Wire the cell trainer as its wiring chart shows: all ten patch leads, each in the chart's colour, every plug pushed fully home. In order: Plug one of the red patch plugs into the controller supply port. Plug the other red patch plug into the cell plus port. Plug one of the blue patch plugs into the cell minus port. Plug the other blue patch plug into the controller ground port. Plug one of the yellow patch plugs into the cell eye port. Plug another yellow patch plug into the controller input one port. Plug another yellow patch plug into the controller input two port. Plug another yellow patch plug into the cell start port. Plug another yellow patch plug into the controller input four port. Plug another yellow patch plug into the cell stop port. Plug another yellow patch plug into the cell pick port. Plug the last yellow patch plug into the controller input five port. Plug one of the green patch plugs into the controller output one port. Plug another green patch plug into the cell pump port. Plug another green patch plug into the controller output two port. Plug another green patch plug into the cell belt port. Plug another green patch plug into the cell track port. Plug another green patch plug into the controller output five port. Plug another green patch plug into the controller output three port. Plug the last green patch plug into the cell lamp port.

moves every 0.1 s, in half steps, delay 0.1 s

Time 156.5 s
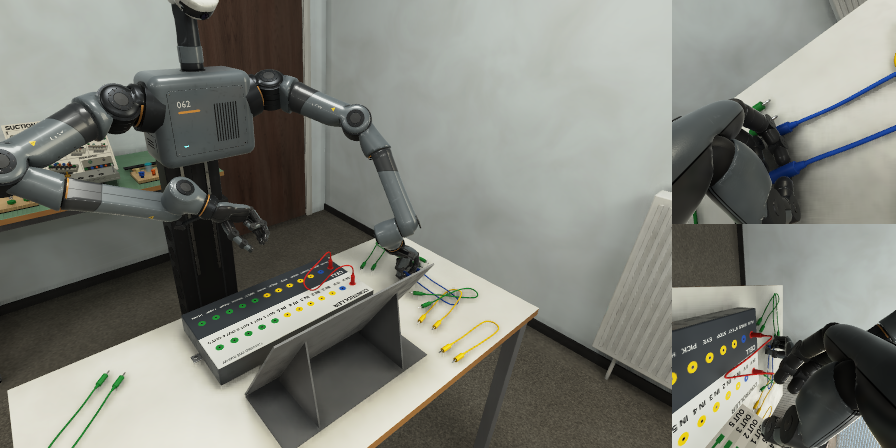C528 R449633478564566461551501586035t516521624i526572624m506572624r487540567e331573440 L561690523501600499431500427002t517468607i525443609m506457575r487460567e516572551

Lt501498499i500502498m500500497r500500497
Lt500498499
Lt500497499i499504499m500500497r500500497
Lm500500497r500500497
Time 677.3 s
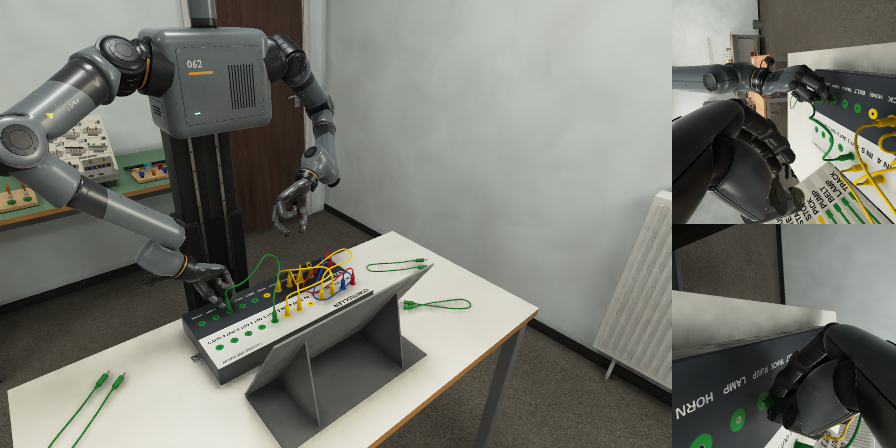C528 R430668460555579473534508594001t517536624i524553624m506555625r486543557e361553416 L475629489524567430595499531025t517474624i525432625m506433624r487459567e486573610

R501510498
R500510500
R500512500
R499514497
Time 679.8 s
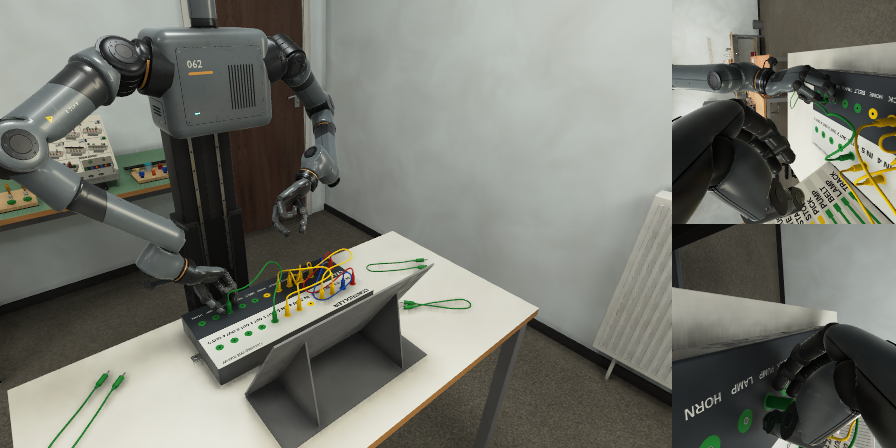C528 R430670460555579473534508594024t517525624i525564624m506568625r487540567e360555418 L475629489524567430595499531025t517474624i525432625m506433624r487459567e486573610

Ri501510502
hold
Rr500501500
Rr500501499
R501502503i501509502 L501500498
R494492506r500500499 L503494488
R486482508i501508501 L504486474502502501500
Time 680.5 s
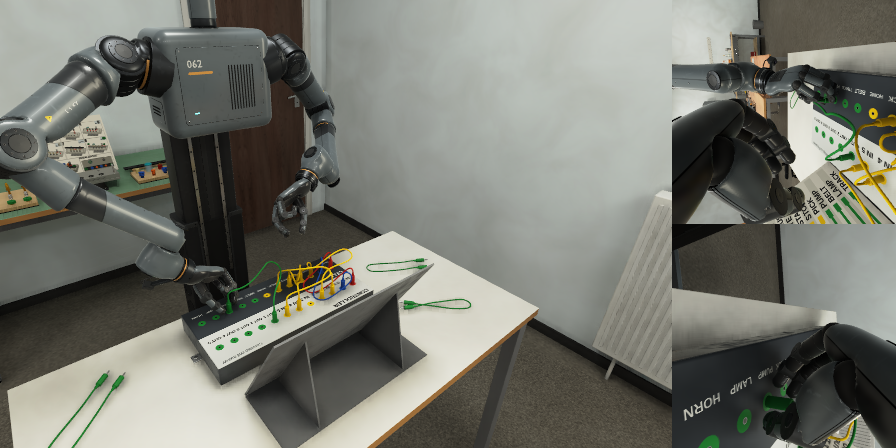C528 R430670460555579473534508594026t517526624i526570625m506567625r487541568e360555417 L475629488524567430595499531025t517474624i525432625m506433624r487459567e486573610

R476468509i500499500 L504474460502504501500
R467460512i499494499 L503468453500504500500
R465456507501506503500i499493499 L504464448500504500500
R468454499504514505500 L504464448500504500500
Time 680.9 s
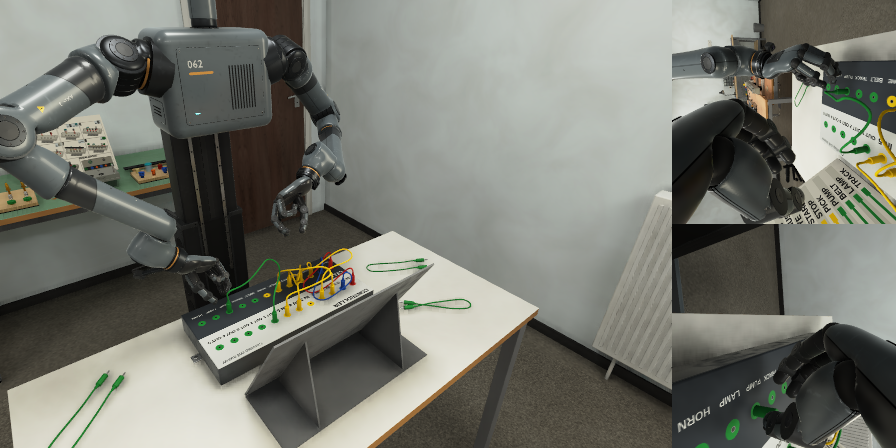C528 R424663462555579473535508593026t517526624i526571625m506567625r487541567e357548416 L476623479522568430596499529025t517474624i525432625m506433624r487459567e490577603

R471454489506520509500 L503464450500504500500
R472456485509526512500i500499500 L502466452500504500500
R474458482509530512500 L503464450500504500500
R477464481510530511500 L505466449500504500500
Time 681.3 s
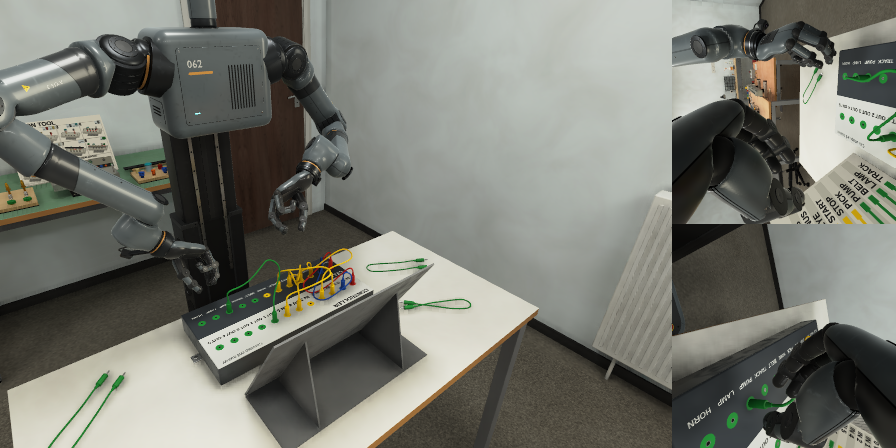C528 R417653460544584469549506587025t517526624i525568625m506567625r487541567e353537415 L476616468520568429596499526025t517474624i525432625m506433624r487459567e496583592

R477474484510528511500 L505470454500504500500
R482484487506522509500e481476507 L504476463500504500500
R487490490505516508500 L505482473e516512466
R491494492504512505500 L504488482
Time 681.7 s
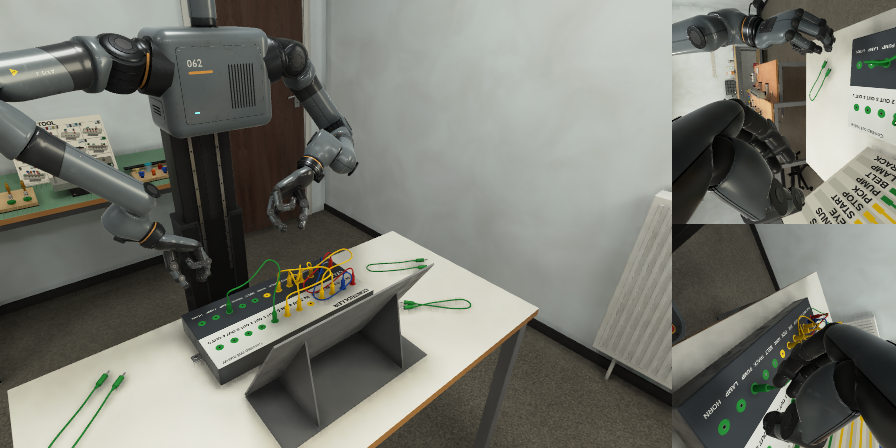C528 R412647456531589467565506576025t517526624i525567625m506567625r487541567e348529417 L477610459518568429597499523025t517474624i525432625m506433624r487459567e501586581

hold
L499496497500502500500
hold
L500500500
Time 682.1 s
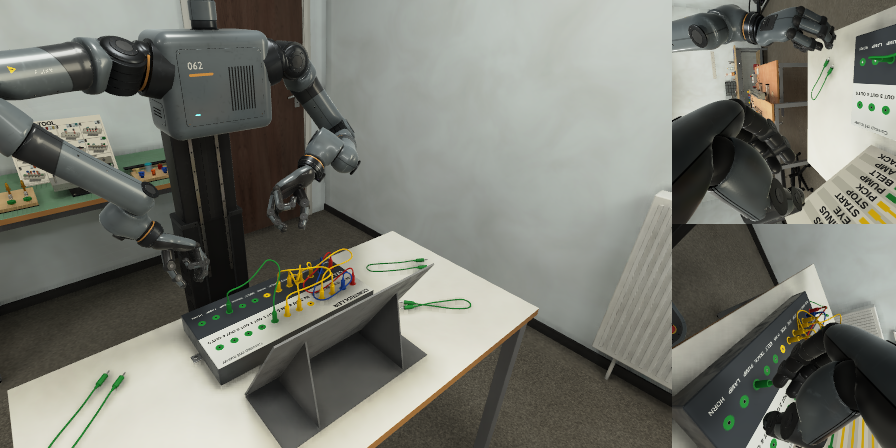C528 R412647455529590467568505574025t517526624i525567625m506567625r487541567e347528418 L478609457518568429597499523025t517474624i525432625m506433624r487459567e503588578

hold
Rt500496501i501505501m500496498
Rt500484502i502518502m500484486
Rt500471500i503527501m500479470
Rt500467498i503531498m500483460
Rt500476497i502521497m500493467
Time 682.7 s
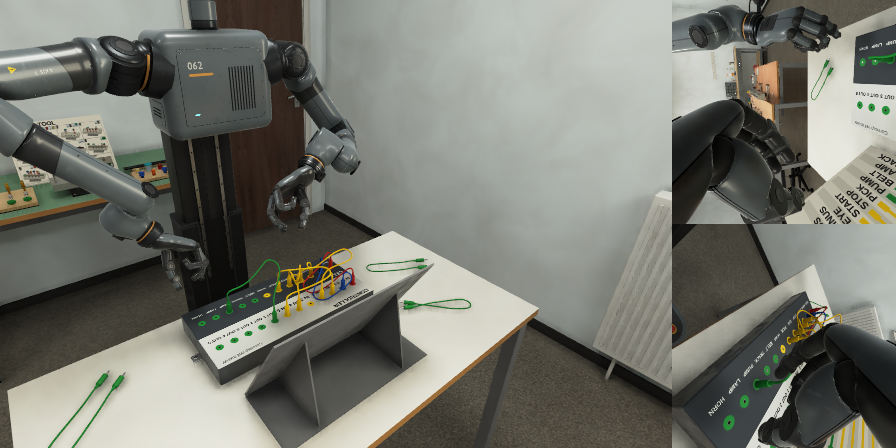C528 R412647455529590467567505574040t517511625i527584627m506551609r487541567e347528417 L478609457517568429597499523025t517474624i525432625m506433624r487459567e503588578

Rt500487497m500498484
Rm500499494
Rm500500497
hold
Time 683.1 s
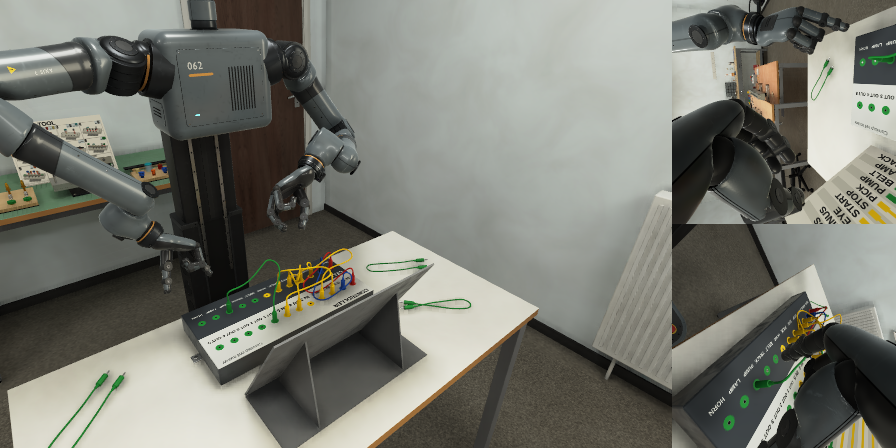C528 R412647455529590467567505574070t517488622i529605624m506544578r487541567e347528417 L478609457517568429597499523025t517474624i525432625m506433624r487459567e503588578

hold
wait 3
R498500499500502500500t500504501
R488500488501508503500t500505502i500499501
R479502477504516505500t500511503i500495502m500500499r500500499
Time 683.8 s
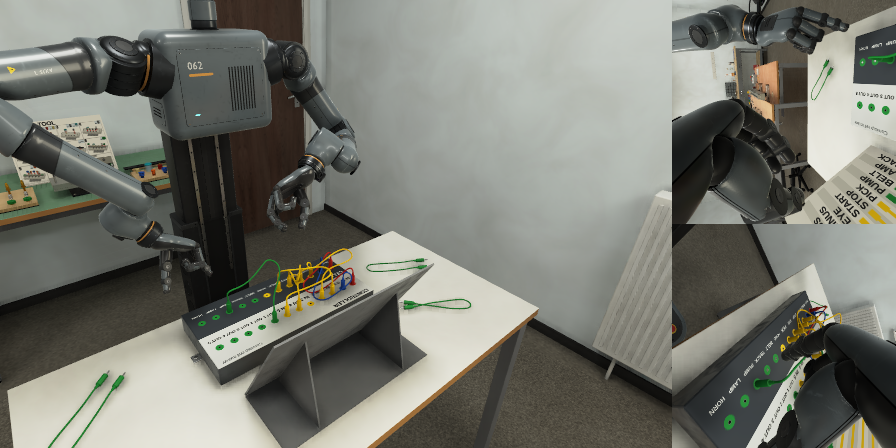C528 R411647455528590467568506573069t517489622i529605624m506544575r487541567e347528418 L478609457517568429597499523025t517474624i525432625m506433624r487459567e503588578

R469504467506526506500t500506501i500498501
R460504459507530507500t500506500i499495500
R455504456507532507500i499491500
R457506455507534507500t500505500i499490500m500500501
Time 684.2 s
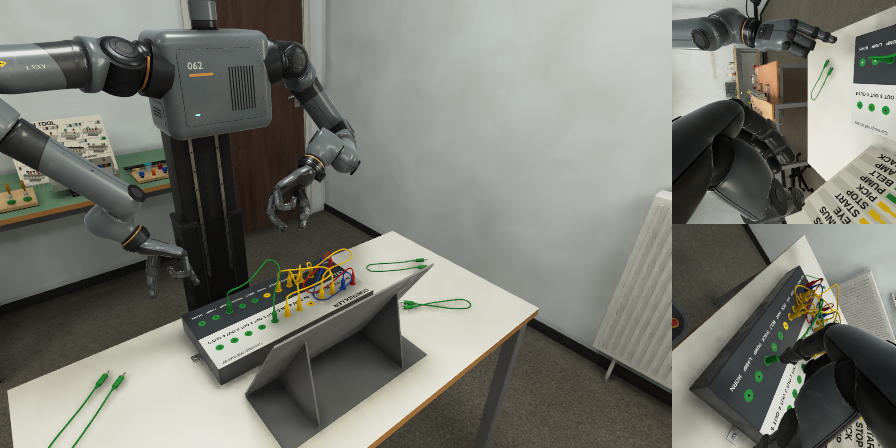C528 R403648447517593467581506559057t517498624i528599626m506544574r487541566e341525421 L478609457517568429597499523025t517474624i525432625m506433624r487459567e503588578

R459508456507534507500t500505500i500493499
R459512456507532504500t500506497i500493493
R456516457508532502500t500508492i500491489
R453520457509534501500t500506492i500495492
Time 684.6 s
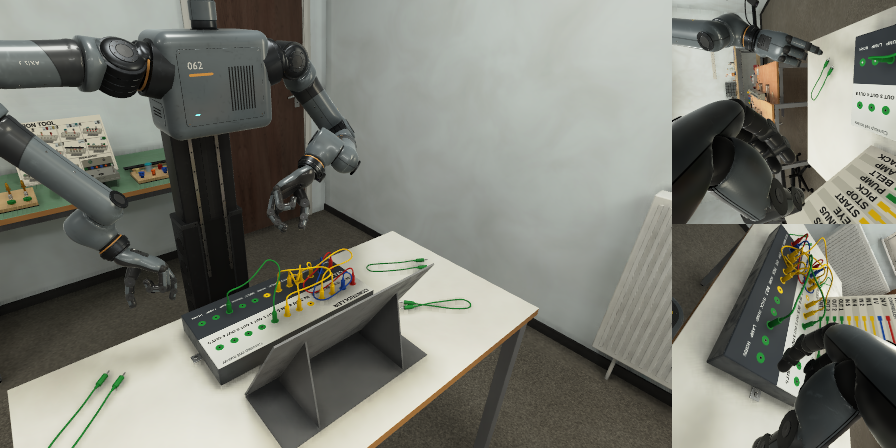C528 R394650437505595470593507537044t517505622i527586622m506544575r487541566e335522426 L478609457517568429597499523025t517474624i525432625m506433624r487459567e503588578

R455524456509534501500t500509487i500497493
R458528458509532501500t500505491i500494493
R459532456510532499500t500508493i500496494
R462536455511532497500i500494497
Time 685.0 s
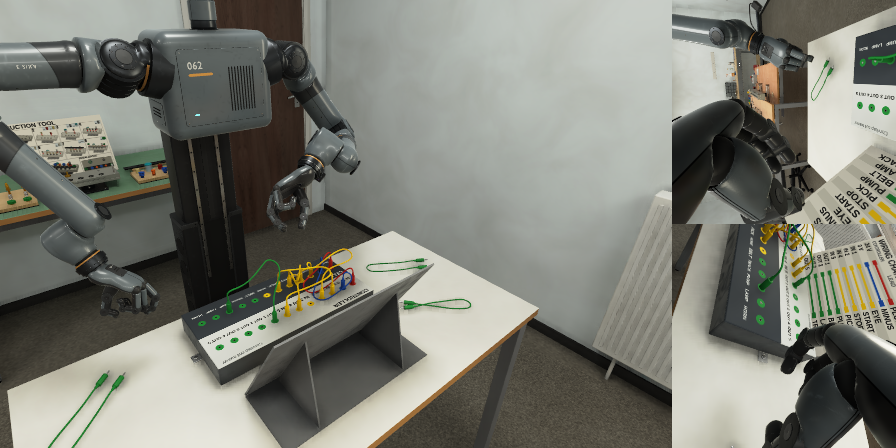C528 R384656428498597476599505513030t517514609i527578611m506544575r487541566e332524429 L477609457517568429597499523025t517474624i525432625m506433624r487459567e503588578

R463540456512532496500t500510499i499491499
R465544457512532496500t500503500i500497499m500500499
R465550457514532497500t501508498i500493497m500500497r500500498
R464552459515530495500t500501500i500497500m500499500r500500501
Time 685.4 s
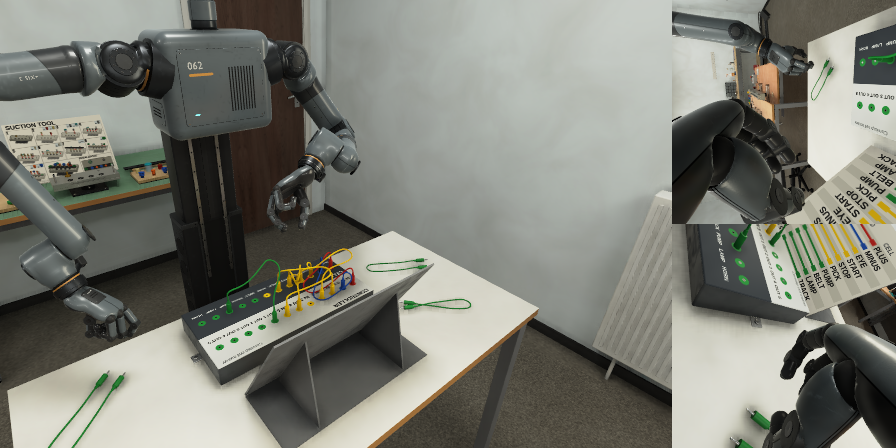C528 R376665418496599487599503490019t517522608i526572609m506544575r487541566e331531429 L478609457517568429597499523025t517474624i525432625m506433624r487459567e503588578

R470550465513526494500m500500501r500500501
R476544471512520496500t499499501i500501501
R483534478508516498500t500504499i499494498m500500499r500500499
R490524487506512499500t500501500i500499500m500500499r500499500
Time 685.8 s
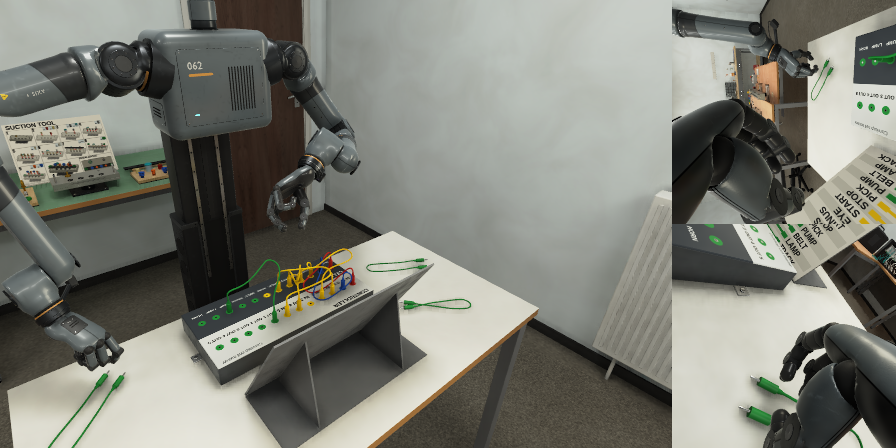C528 R370676411498600498596502473016t517524608i526569609m506544575r487541567e333541429 L477609457517568429597499523025t517474624i525432625m506433624r487459567e503588578

R494514494t501503499i500497499r500500499
Rt500499500i500503501m500500501r500500501
hold
hold
R501506498t500501501i500499501
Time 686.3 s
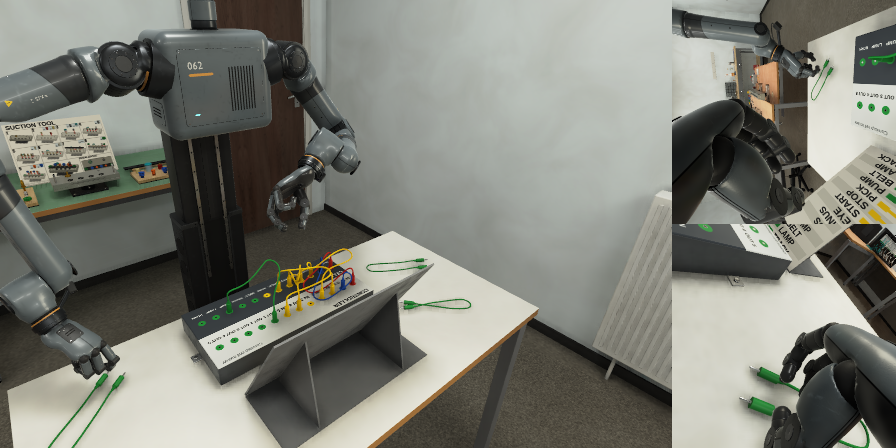C528 R369678410498600499595501469013t518526607i526567608m506544575r487540567e334545429 L478609457517568429597499523025t517474624i525432625m506433624r487459567e503588578

R503512499t500503500i500497499m500500499r500500499
R504518498t500501500i500498500m500501500r500500499
R502522497t500504499i500496499m500500499
R502524497500498500500t499500500i500500501m500500501
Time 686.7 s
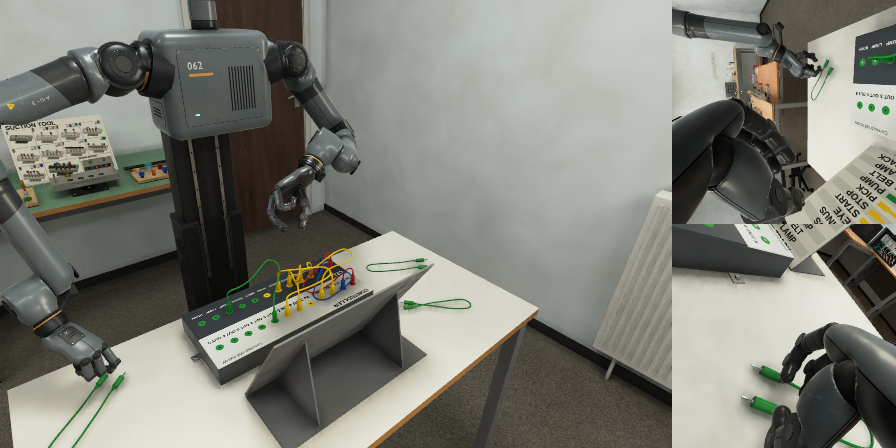C528 R369681409498600499595501469011t518527607i526566608m506544575r487540566e334547429 L478609457517568429597499523025t517474624i525432625m506433624r487459567e503588578

R500524496r500500501
R501524498t500498501
R500522500i500501500
R500520500
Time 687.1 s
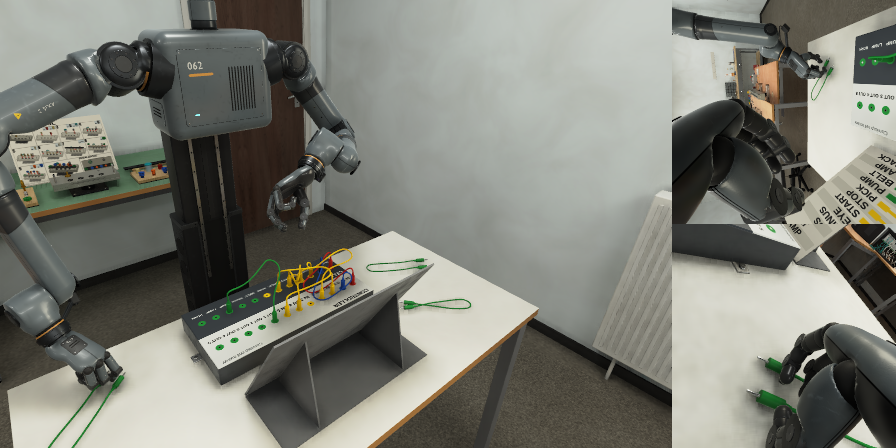C528 R369686409498600499595501470011t517527607i526565609m506544575r487540567e337552429 L478609457517568429597499523025t517474624i525432625m506433624r487459567e503588578

R502518501
R499520502
R499522502
Ri500503503
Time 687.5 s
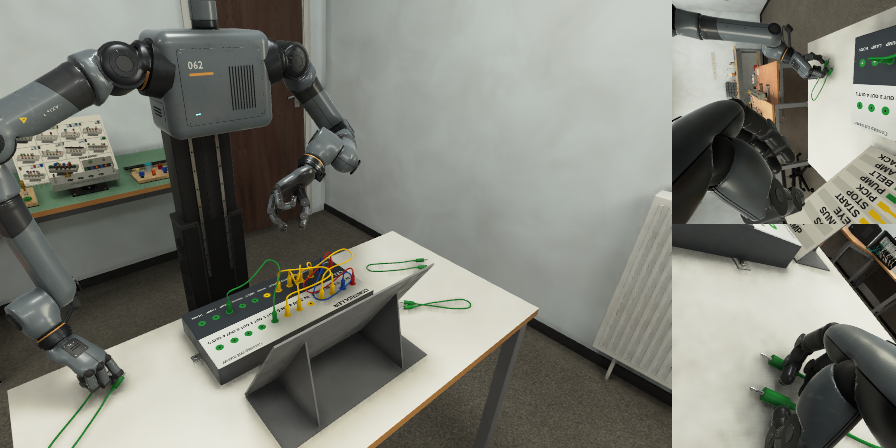C528 R370688409500600498595499470010t517527608i526564607m506544575r487540567e338555430 L478608458517568429597499523025t517474624i525432625m506433624r487459567e503588578

Ri500504504
Ri500505504
hold
Ri501506504
hold
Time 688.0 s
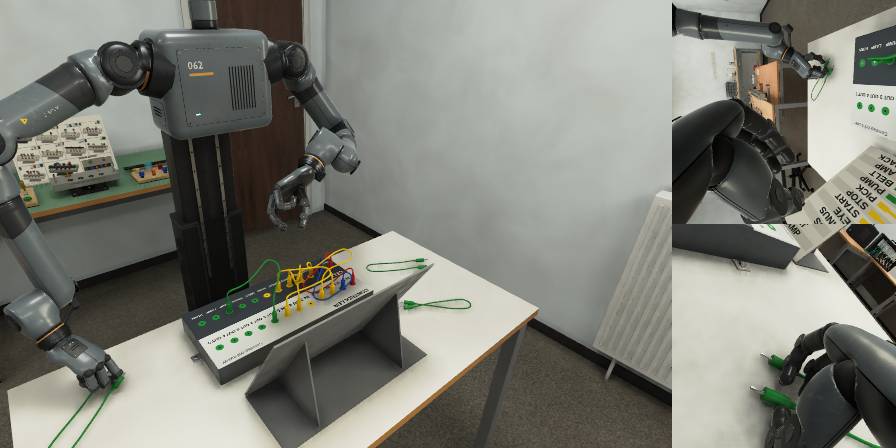C528 R370688409501600498595498470010t517527608i526564608m506544575r487540567e338555430 L477608458517568429597499523025t517474624i525432625m506433624r487459567e503588578

Ri501506505
R499518502i501507505
R499510502
R496502502
R493504503501500506500
R491506504i500502500e505500496
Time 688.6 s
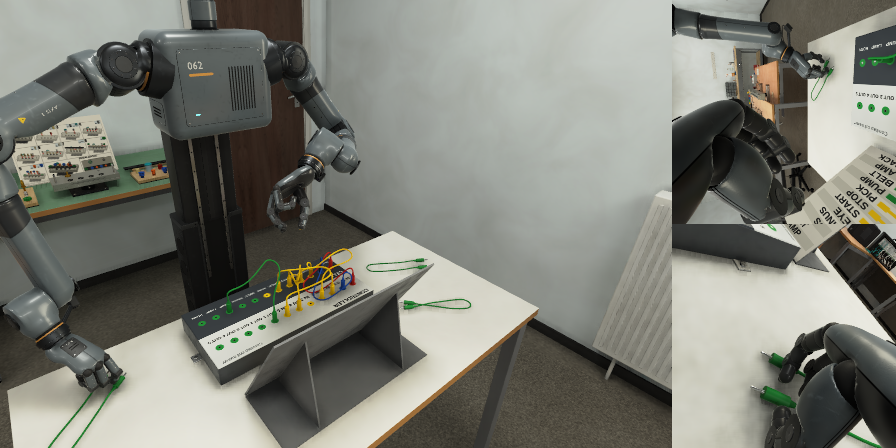C528 R369687409500600499595499470013t517527608i526569612m506544575r487540567e337554430 L477609457517568429597499523025t517474624i525432625m506433624r487459567e503588578

R488510504i500500499
R490512505i500498499
R491512504i500498499
R491508499i500497498
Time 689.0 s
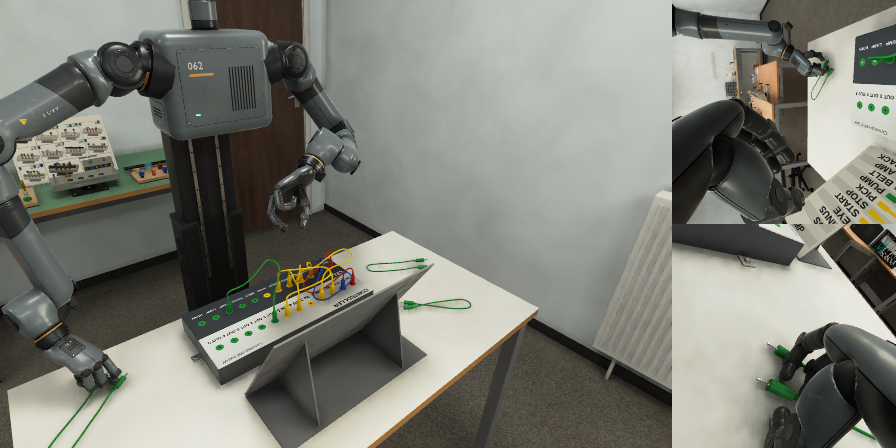C528 R367689410499600499595501470014t517526608i526570611m506544575r487540567e338555429 L478609457517568429597499523025t517474624i525432625m506433624r487459567e503588578

R489508503i500497499
R491508504i500497499
Rt500501499i500497499m500500499r500500499
Rt501505499i500494498m500500497r500500497
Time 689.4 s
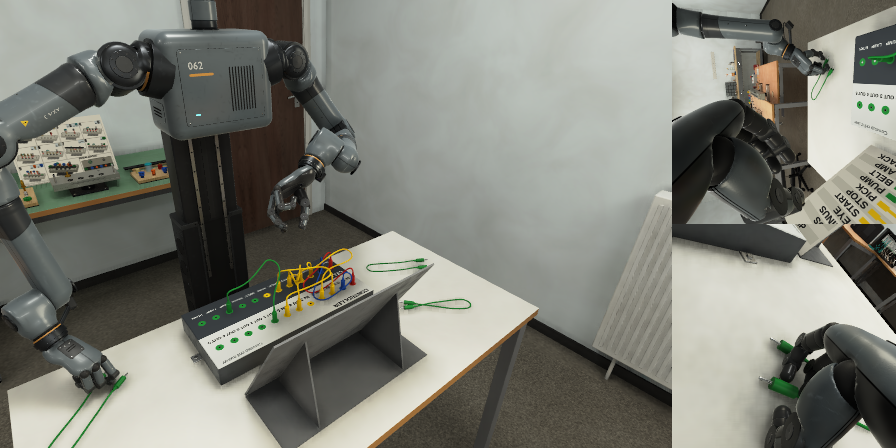C528 R366690410499600499595501470011t517527607i526566609m506544575r487540567e338556430 L478609457517568429597499523025t517474624i525432625m506433624r487459567e503588578

Rt501507498i500493497
R497504501t501505499i500495499m500500497r500500497
Rt500501500i500500501m500500497r500500497
Rt499492503i501507503m500500503r500500503
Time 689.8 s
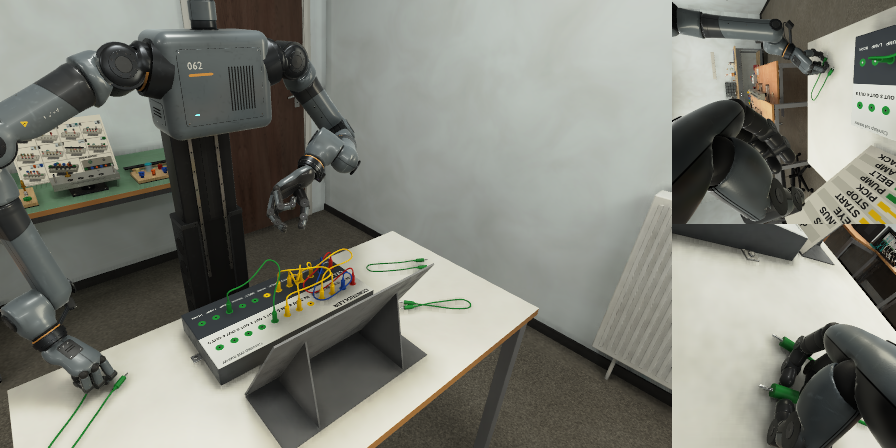C528 R365690410498600499595501470002t518533605i525559606m506544572r487540564e338556430 L477609457517568429597499523025t517474624i525432625m506433624r487459567e503588578

Rt499494503i500503503
Rt500499501i500499501m500500502r500500502
Rt500502500i500496500m500500497r500500497
Rt500503500r500500497
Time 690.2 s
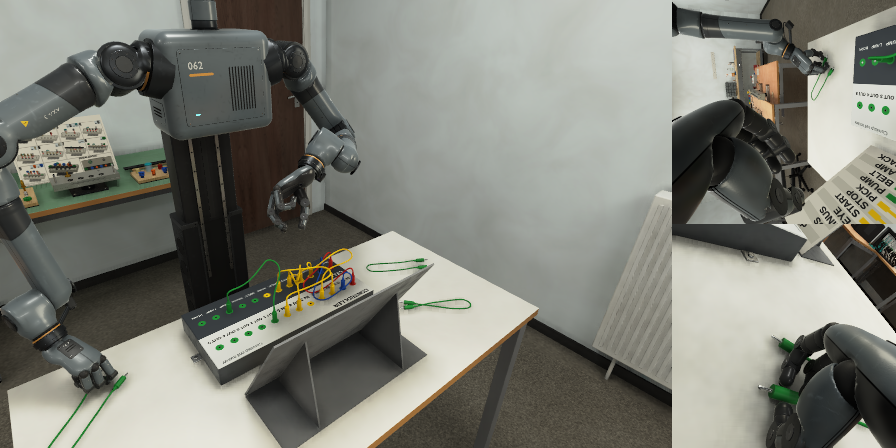C528 R365690410499600499595501470006t518530607i525562608m506544575r487540566e338556430 L478609457517568429597499523025t517474624i525432625m506433624r487459567e503588578

Ri500498500m500500497r500500497
Rt500502500m500500497r500500497
hold
Rt500502500i500498500m500500497r500500497
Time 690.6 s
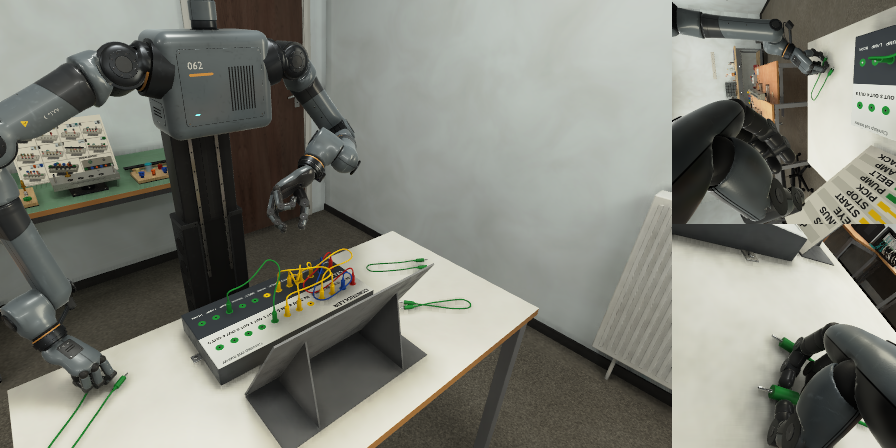C528 R365690410499600499595501470002t518532606i525558607m506544570r487540562e338556430 L478609457517568429597499523025t517474624i525432625m506433624r487459567e503588578

hold
Rm500500497r500501498
hold
hold
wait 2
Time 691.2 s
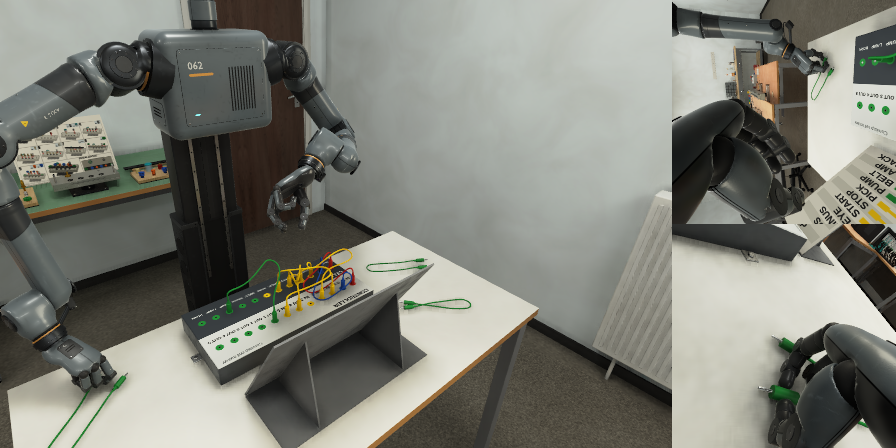C528 R365690410499600499595501470001t518533606i525558607m506544566r487541559e338556430 L478609457517568429597499523025t517474624i525432625m506433624r487459567e503588578

R497502501
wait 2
R497500501
R497498501
R499496502t500503500i500497500m500501499r500501499
R500494500
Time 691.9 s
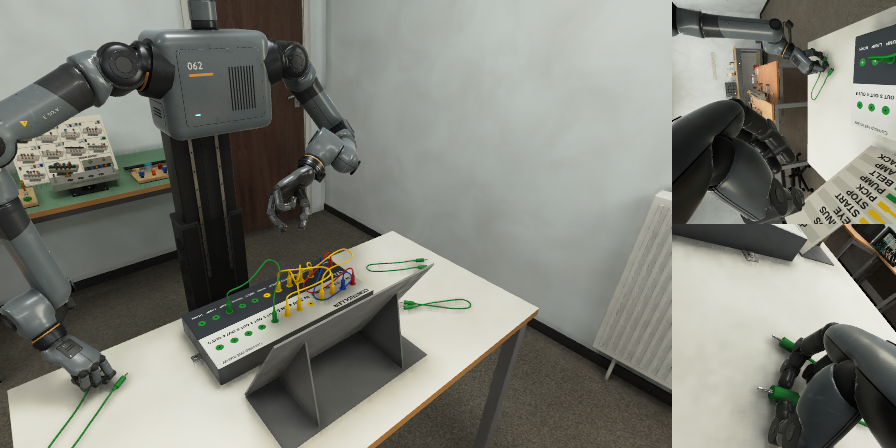C528 R365690410498600499595501470001t518533606i525558608m506544566r487541559e338556430 L478609457517568429597499523025t517474624i525432625m506433624r487459567e503588578

R500492500i500497499
R500486500t501503499i500496498
R500480500
R500478500
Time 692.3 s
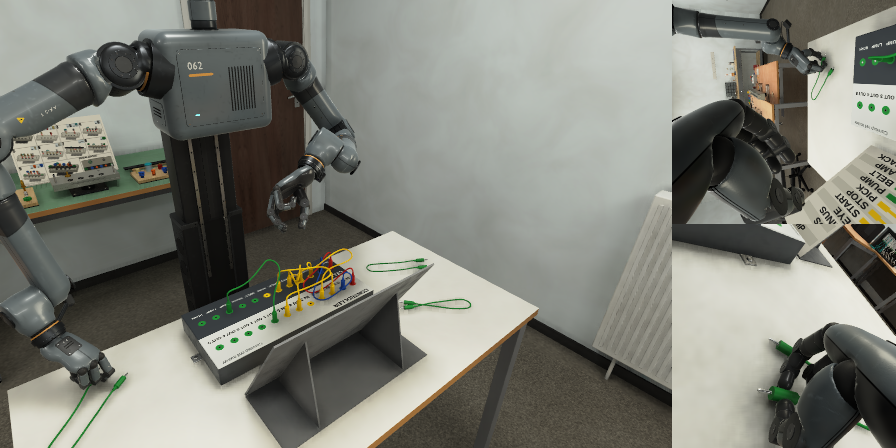C528 R365687410498600499595501470001t517534607i525557608m506545565r487542558e337554430 L478609457517568429597499523025t517474624i525432625m506433624r487459567e503588578

R500480500t501504499
R501488498
hold
hold
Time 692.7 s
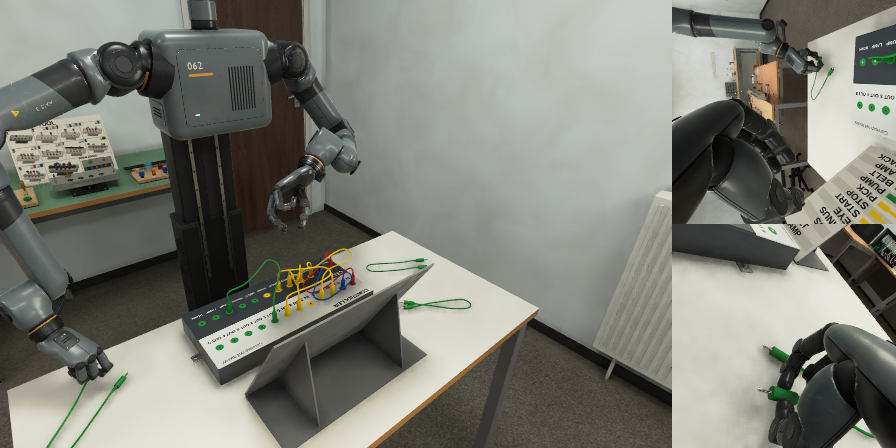C528 R365684410498600499595501470001t517534607i525557608m506545565r487542558e335550429 L477609457517568429597499523025t517474624i525432625m506433624r487459567e503588578

hold
R499490494507504497500
R500480488511506493500
R502470485517508492500
R505464484520510491500
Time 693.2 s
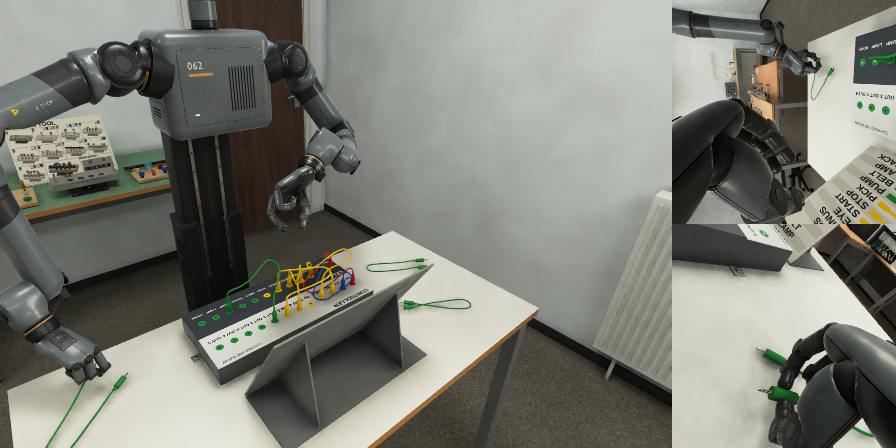C528 R365682409501600503595500468001t517534607i525557608m506545565r487542558e335548429 L478609457517568429597499523025t517474624i525432625m506433624r487459567e503588578

R504460482521512489500
R502460482521512489500
R503458483522512488500
R502458485522512488500
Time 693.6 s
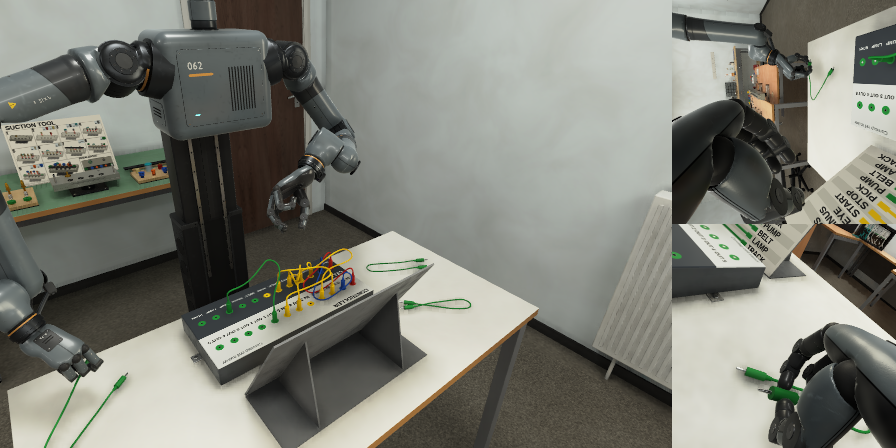C528 R366674406509598518592499460001t517534607i525557608m506545565r487542558e336543426 L478609457517568429597499523025t517474624i525432625m506433624r487459567e503588578

R505460489522510488500
R506460490521510485500
R509458489521510485500
R508460491520510486500
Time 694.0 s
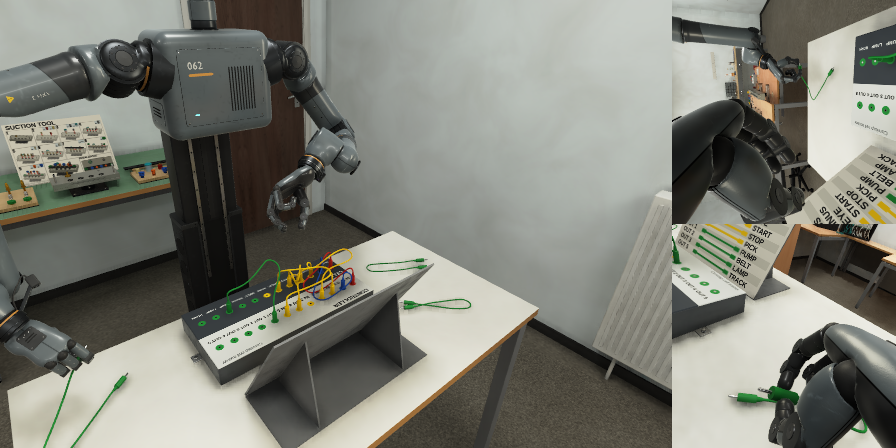C528 R367664403520592532588497452001t517534607i525557608m506545565r487542558e337540425 L477609457517568429597499523025t517474624i525432625m506433624r487459567e503588578

R509456489521510485500
R509454489519510484500e506488494
R508452491518508485500
R510452492516506486500
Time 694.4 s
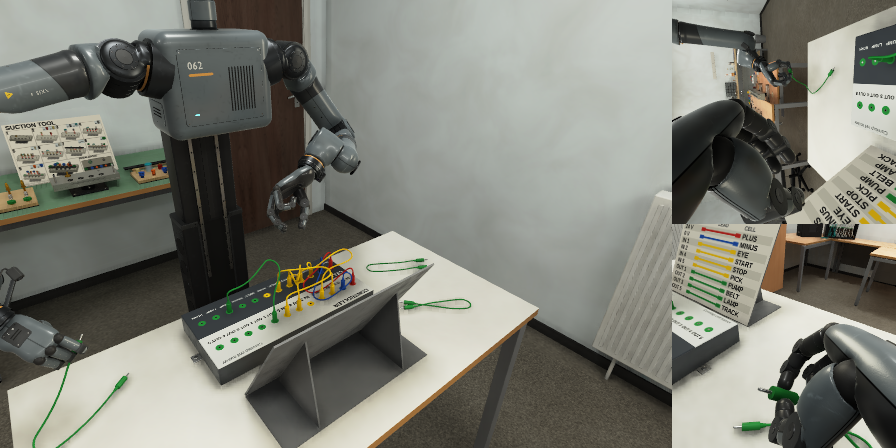C528 R370655401533584544584496445001t517534607i525557608m506545565r487542558e337537424 L478609457517568429597499523025t517474624i525432625m506433624r487459567e503588578

R509452489513504487500
R512452488510502487500
R512452488510500487500
R513454490510500487500
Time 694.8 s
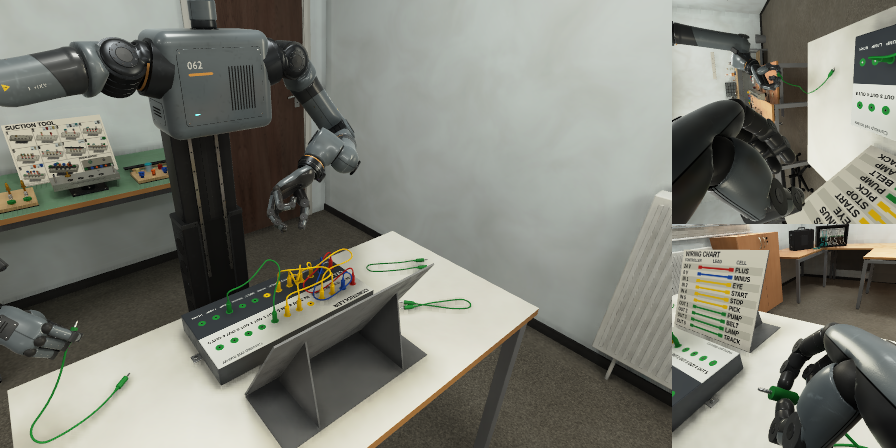C528 R372644399542576550581493442000t517534607i525557608m506545565r487542558e336533425 L477609457517568429597499523025t517474624i525432625m506433624r487459567e502587578

R512452488509500489500
R511450490507500488500
R511452493506500490500
R512450491508500491500
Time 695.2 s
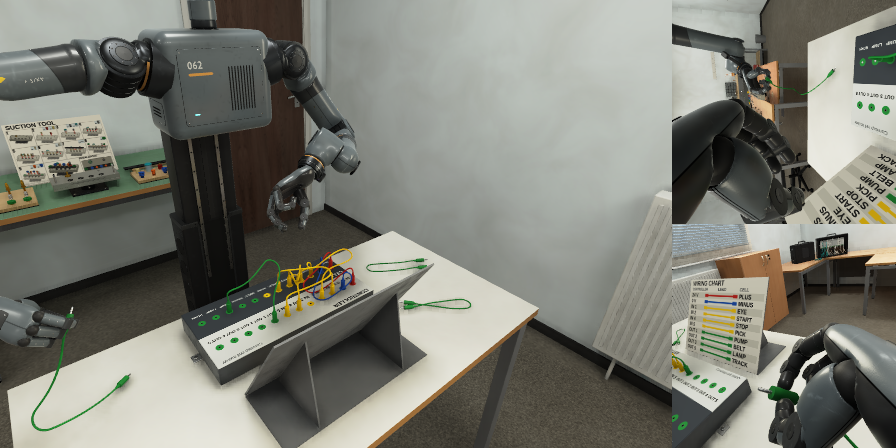C528 R375633397548568555581490442000t517534607i525557608m506545565r487542558e335529425 L478609457517568429597499523025t517474624i525432625m506433624r487459567e502587578

R511450490509500489500
R511450490507500488500
R513450490506500490500
R513450490508498491500
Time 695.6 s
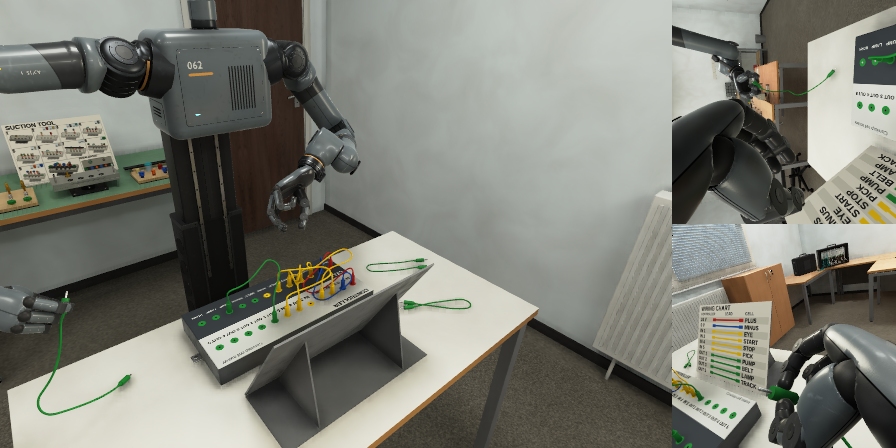C528 R377622395553561559580488441000t517534607i525557608m506545565r487542558e334525426 L478609457517568429597499523025t517474624i525432625m506433624r487459567e502587578

R512450491
R513452494503496495500
R517452496503494495500
R518450494503494495500
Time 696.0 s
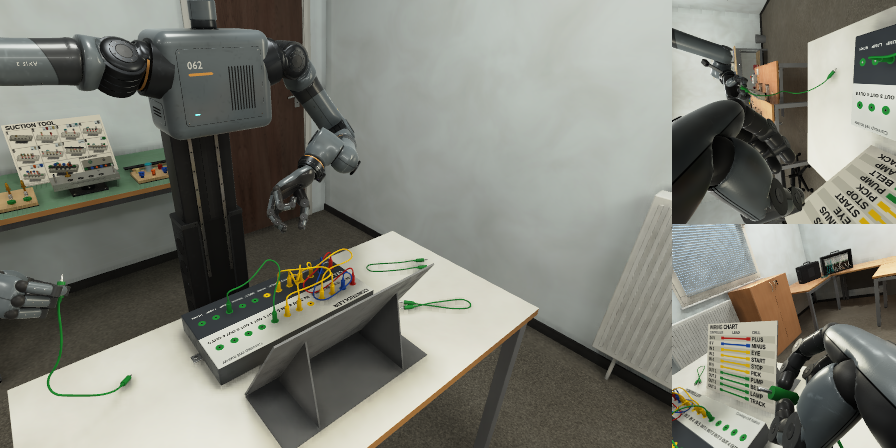C528 R380611393555556562580486442000t517534607i525557608m506545565r487542558e333521428 L478609457517568429597499523025t517474624i525432625m506433624r487459567e502587578

R518450494502496497500
R517452496504496498500
R517450496505494496500
R517448496503494495500
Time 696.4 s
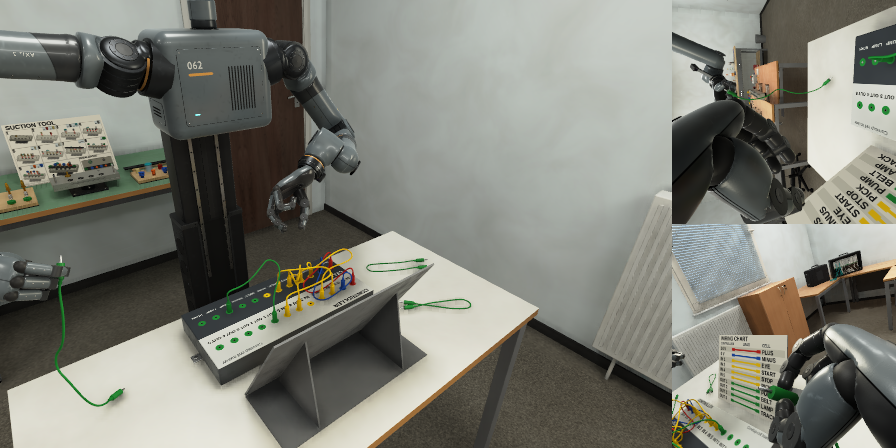C528 R384601392554554565582485445000t518534607i525557608m506545565r487542558e331516431 L478609457517568429597499523025t517474624i525432625m506433624r487459567e502587578

R518448497503494495500
R518450497
R517452499502496497500
R517450499503494495500
